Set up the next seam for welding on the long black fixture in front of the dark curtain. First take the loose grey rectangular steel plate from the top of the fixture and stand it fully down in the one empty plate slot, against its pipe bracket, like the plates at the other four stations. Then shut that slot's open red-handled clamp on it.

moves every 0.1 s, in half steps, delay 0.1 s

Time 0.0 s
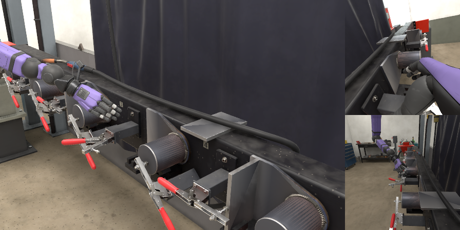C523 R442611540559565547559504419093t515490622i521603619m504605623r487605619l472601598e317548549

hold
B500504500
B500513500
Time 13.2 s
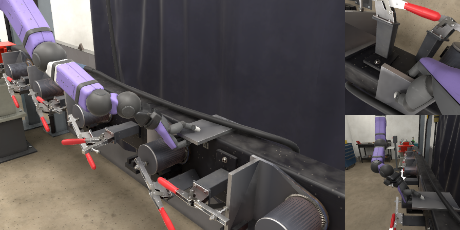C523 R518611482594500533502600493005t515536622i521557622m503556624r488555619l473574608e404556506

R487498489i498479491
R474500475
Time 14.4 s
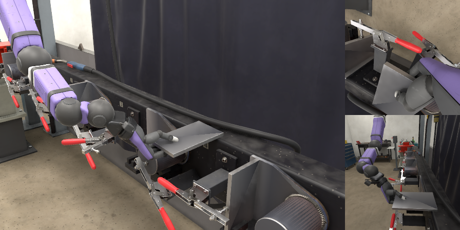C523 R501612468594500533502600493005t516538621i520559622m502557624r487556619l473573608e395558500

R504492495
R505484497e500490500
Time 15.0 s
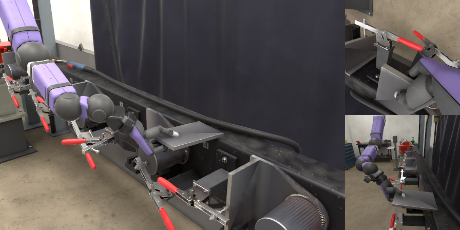C523 R501607468594500533502600493006t515537622i521558622m502557625r487556619l473573608e395554500

R503450496t504536478i499478491m501480489r501494498e498458501
R503468496e501462497
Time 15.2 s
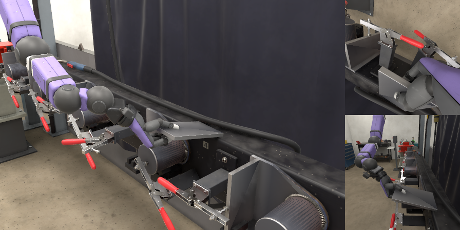C523 R501600468594501533502600493006t514535623i521556621m505557625r488556619l473573608e395548500

Rt505538477i499480492
Rt506538477m502479488
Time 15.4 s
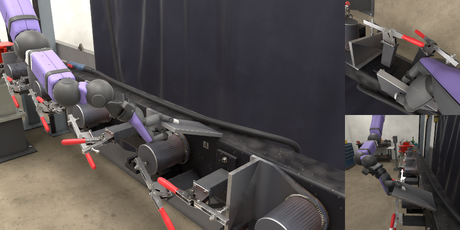C523 R501598468594501533501600492007t514535622i521556621m503558625r488557620l473573608e395546500

Rt508539476m503483492
R504490498504500495500
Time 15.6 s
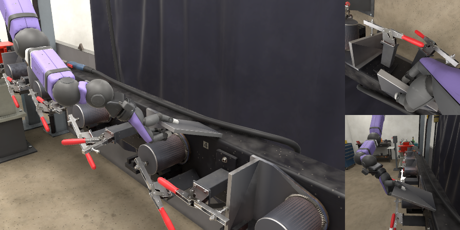C523 R501598468594501533501600492007t513535622i521556621m503558624r488557620l473573608e395545500

hold
R507484496500500500500m495482491
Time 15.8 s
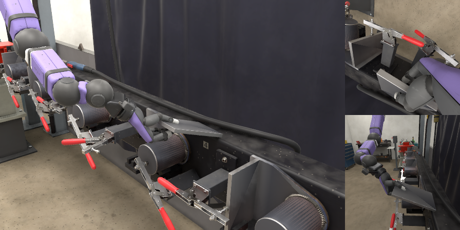C523 R501598468594501533502600493007t515535623i521556621m510558624r488557620l473573608e395545499

R514472497495496507500
R523460497487490514500m495483492
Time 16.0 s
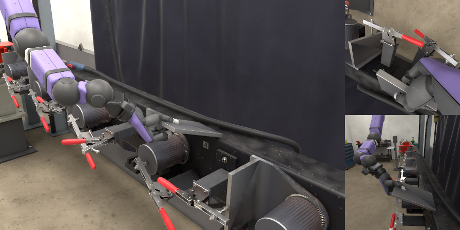C523 R501598468594502533500600493007t515535623i521556621m510558625r488557620l473573608e395545499

R530450498482486518500
R534446500479486520500
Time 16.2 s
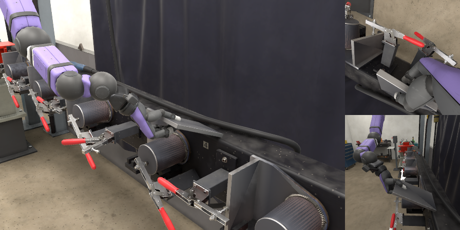C523 R503594468592512537493599486007t515535623i521556621m510558625r488557620l473573608e399542498

R535446502478486518500
R533448507478484518500
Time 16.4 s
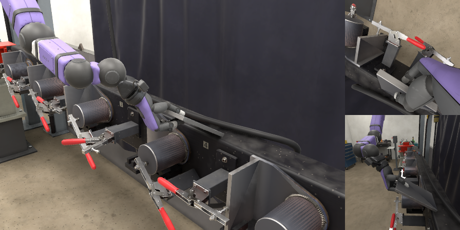C523 R505591468589520540487597479007t515535623i521556621m510558625r488557620l473573608e401540498

R532450510475484517500
R534452514474484516500
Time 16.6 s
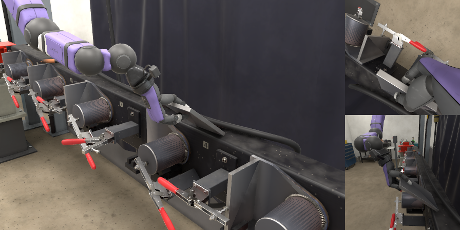C523 R508587470585531543481593470007t515535622i521557622m510558625r488558620l473573608e406536498

R533456519475484513500
R529460516480486508500
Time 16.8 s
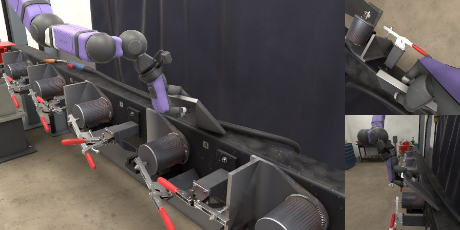C523 R511583471580542544476588459007t514535622i521557622m510559625r488558620l473573608e410534499

R520470512485490506500
R511480503492494502500
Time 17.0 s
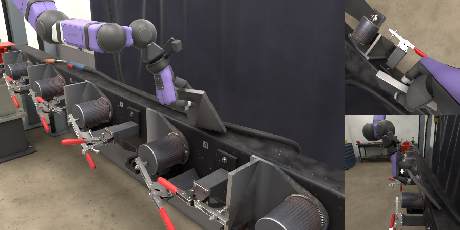C523 R514580474575549544475583450007t514535622i521556621m510559625r488559620l473573608e413532501

R506486499
hold
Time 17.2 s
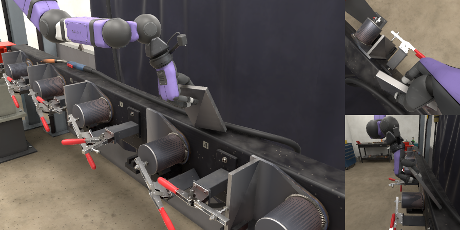C523 R515579475572553544474580445007t514535622i521556621m510559625r488559620l473573608e415532503

hold
R503490496504500495500
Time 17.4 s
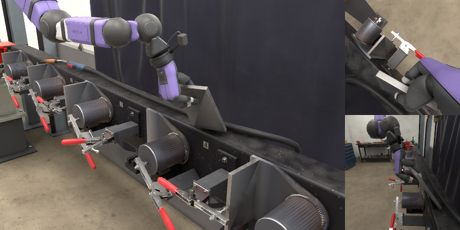C523 R515579475573553544474580445007t514535622i521556621m510559625r488559620l473573608e415532503

hold
R503484496e500490496
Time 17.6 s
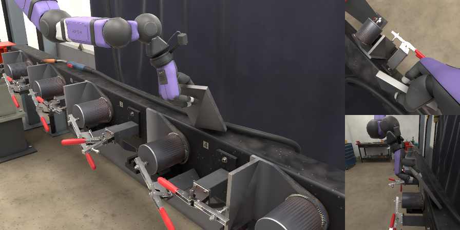C523 R515579475573553544475580445007t514535622i521556621m510559625r488559620l473573608e415532503

R503470496e501476497
R504454495e503458496
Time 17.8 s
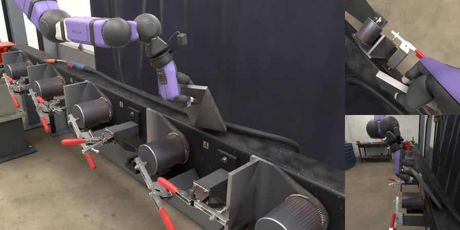C523 R515578475573553544475580445007t514535622i521556622m510559625r488559620l473573608e415532503

R504444495e502450495
R503444496e502450495
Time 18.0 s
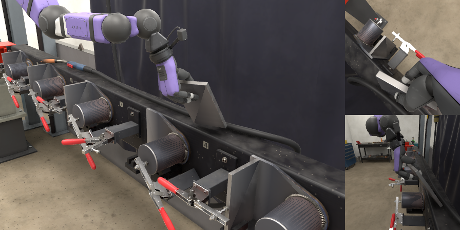C523 R515573475573553544475580445007t514535622i521556622m510559625r488559620l473573608e415525502

R501452497e501456497
R503470496e500474500
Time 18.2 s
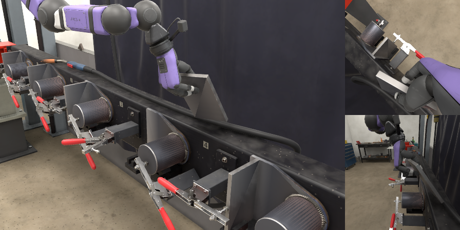C523 R515568475573553544475580445007t514535622i521556621m510559625r488559620l473573608e415521503

hold
hold
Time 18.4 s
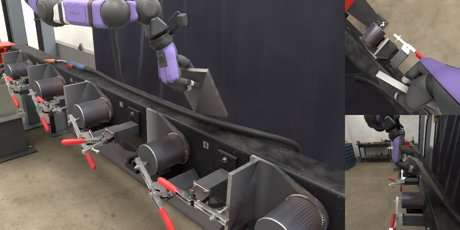C523 R515566475573553544475580445007t514535622i521556621m510559625r488559620l473573608e415520503

hold
hold
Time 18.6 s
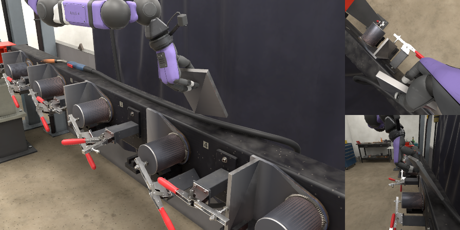C523 R515567475573553544475580445007t514535622i521556621m510559625r488559620l473573608e415520503

R486492478504498498500
R466500461504496503500
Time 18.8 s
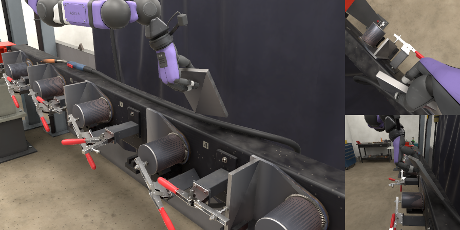C523 R515567475573553544475580445007t514535622i521556621m510559625r488559620l473573608e415520503

R446508440503494505500
R438518438503490505500
